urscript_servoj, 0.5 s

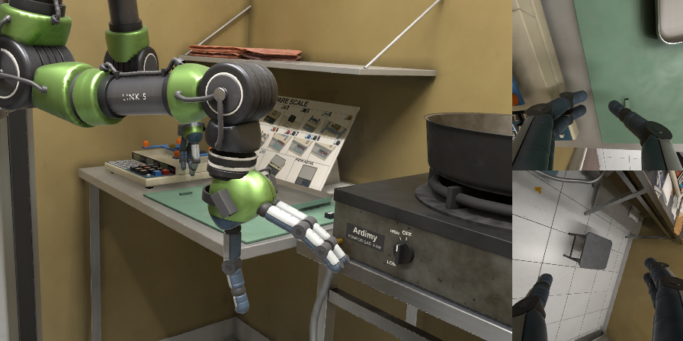R joints 35 -21 117 0 -100 0, 334 -397 150, 48 -34 -81, 66 -47 59, 126, tips 0 -75 146, 12 74 147, -12 74 147. L joints 65 8 78 20 -109 42, 264 585 74, -3 15 -99, 26 -95 -15, 30, tips 0 24 145, 12 -23 147, -12 -23 147. Torso joints 843. Base. Camera 185 -1006 423, 17 96 -21, 99 -16 5
servoj([0.6186, -0.3677, 2.0357, 0.0036, -1.7473, -0.0035]) # right
rq_move(0) # right
set_thumb([0.000, -0.075, 0.146]) # right
set_index([0.012, 0.074, 0.147]) # right
set_middle([-0.012, 0.074, 0.147]) # right
servoj([1.1413, 0.1430, 1.3565, 0.3541, -1.9058, 0.7375]) # left
rq_move(194) # left
set_thumb([0.000, 0.024, 0.145]) # left
set_index([0.012, -0.023, 0.147]) # left
set_middle([-0.012, -0.023, 0.147]) # left
set_torso([0.843])
set_base([0.000, 0.000, 0.0000])

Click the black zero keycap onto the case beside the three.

servoj([0.8330, 0.1414, 1.3281, 0.0097, -1.9630, 0.0200]) # left
set_index([0.012, -0.024, 0.147]) # left
set_base([0.000, 0.000, 0.0001])
